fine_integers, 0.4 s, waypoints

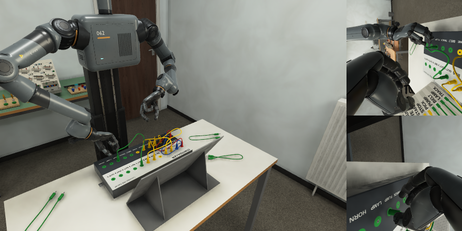R 257 -138 102, 55 26 -80, -50 86 -7, 27, tips 17 26 124, 26 72 126, 6 67 125, -13 41 67. L 330 58 264, 69 -27 -67, 37 93 0, 25, tips 17 -26 124, 25 -68 125, 6 -67 124, -13 -41 67. Base. Camera 1104 -448 763, -68 57 -46, 63 77 2
25659,-13812,10181,-6781,24070,1367,2706,1695,2613,12352,2579,7211,12556,560,6725,12465,-1313,4060,6720,33007,5824,26409,4343,22736,-1946,2476,1691,-2618,12362,2538,-6754,12471,560,-6734,12439,-1313,-4059,6682,0,0,0

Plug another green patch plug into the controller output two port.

24170,-19694,16829,-1914,26939,-179,2573,1702,2589,12345,2502,6756,12470,560,6750,12481,-1311,4059,6708,40698,396,32711,5077,22615,-2230,2580,1674,-2578,12335,2502,-6768,12484,560,-6755,12449,-1308,-4056,6737,4,0,-4
